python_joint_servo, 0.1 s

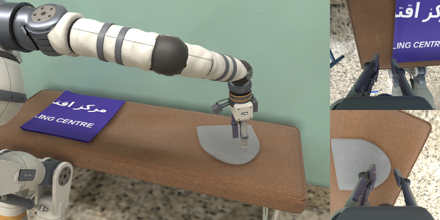R joints 150 98 39 68 -89 -59 42, 276 -687 94, 9 -13 -99, -93 -35 -3, 47. L joints 140 50 48 134 84 57 -101, 304 178 137, -8 -10 -99, 0 -100 10, 30. Torso joints 269. Camera -561 -698 664, 82 26 -50, 30 -95 -1
right.servo_j([2.621, 1.714, 0.685, 1.190, -1.555, -1.022, 0.734])
right.gripper.move(0.047)
left.servo_j([2.442, 0.873, 0.842, 2.332, 1.463, 0.996, -1.760])
left.gripper.move(0.030)
torso.move(0.269)

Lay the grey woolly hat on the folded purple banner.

right.servo_j([2.608, 1.672, 0.597, 1.172, -1.488, -0.942, 0.738])
left.servo_j([2.442, 0.872, 0.843, 2.330, 1.464, 0.996, -1.761])
